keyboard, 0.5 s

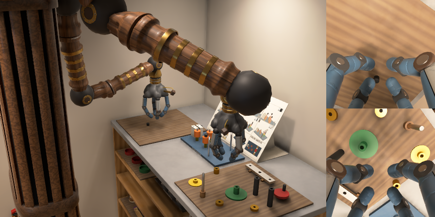R 241 665 1221, 0 100 0, -45 0 89, 40, tips 0 -30 179, 30 0 179, 0 30 179, -30 0 179. L -43 733 1797, 1 100 0, 19 0 -98, 34, tips 0 27 178, 26 0 179, 0 -27 179, -27 0 179. Base. Camera 826, 0 36 93, 100 1 0

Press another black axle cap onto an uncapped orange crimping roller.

R> x1 L> a43 f25 w42
